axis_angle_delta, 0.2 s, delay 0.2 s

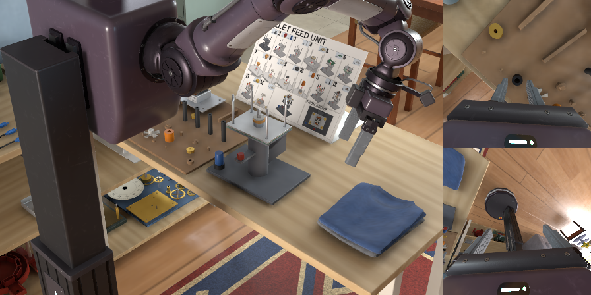R 271 -438 1209, -36 17 -92, -73 -67 16, 110. L 439 508 803, 0 -1 -100, 72 -70 1, 40. Base. Camera -638 -1048 1914, 57 61 -55, 72 -69 -1

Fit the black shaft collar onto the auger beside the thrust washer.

right position: 0.0 0.0 0.0; rotation: 0.82 -0.58 -0.02 0.1
left position: 0.0 -0.1 -2.0; rotation: 0.94 0.35 -0.05 0.5
base: 0.0 0.0 0.0
